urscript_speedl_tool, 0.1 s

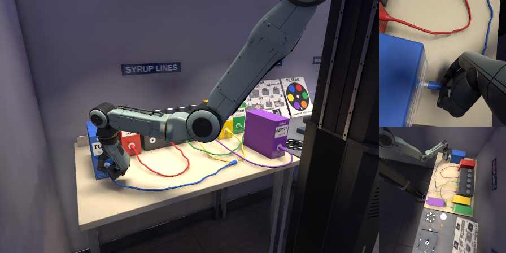R -319 471 792, -59 81 8, 81 58 12, 0, tips 19 42 129, 25 64 131, 8 54 75, -14 52 67. Base. Camera 1364, 0 33 94, 100 1 0

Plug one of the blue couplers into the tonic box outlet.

speedl(in_tool([0.006, -0.005, 0.005, -0.02, 0.11, 0.01]), a=5)
rq_move(255)
set_thumb([-0.002, 0.021, -0.011])
set_index([0.002, -0.011, -0.011])
set_middle([0.000, 0.000, 0.000])
set_ring([0.000, 0.000, 0.000])
set_base([0.000, 0.000, 0.00])
